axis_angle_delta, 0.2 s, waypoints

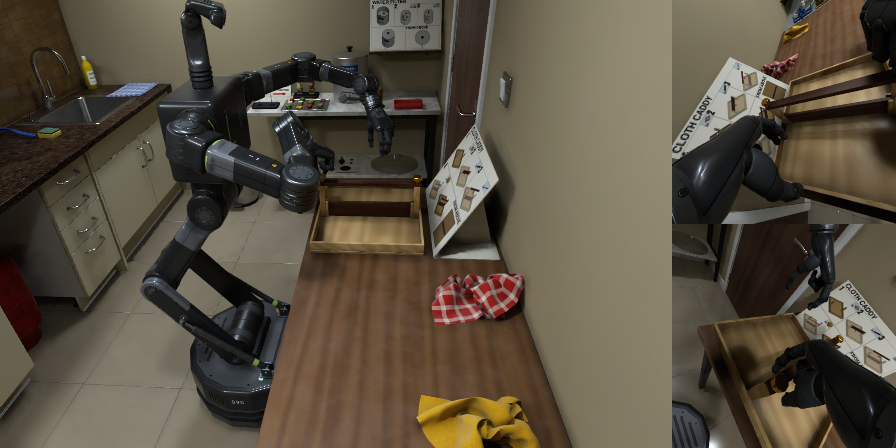R 321 49 164, 0 1 -100, 84 54 0, 9, tips -3 30 125, 32 65 125, 6 44 70, -10 42 62, -22 41 56. L 499 215 189, 0 0 -100, -54 84 0, 69, tips 15 -5 125, 24 -89 125, 6 -89 125, -10 -41 66, -22 -39 60. Base. Camera 540 -1289 833, -11 84 -54, 99 11 -4

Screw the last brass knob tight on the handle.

right gripper: 0.0; thumb: 0.7 1.1 -0.1; index: -0.5 -1.0 -0.2; middle: 0.0 0.0 -0.1; ring: 0.0 0.0 0.0; little: 0.0 0.0 0.0
left position: 0.0 0.0 0.0; thumb: 0.0 0.0 0.0; index: 0.0 0.0 0.0; middle: 0.0 0.0 0.0; ring: 0.0 0.0 -0.1; little: 0.0 0.0 -0.1
base: 0.0 0.0 0.0
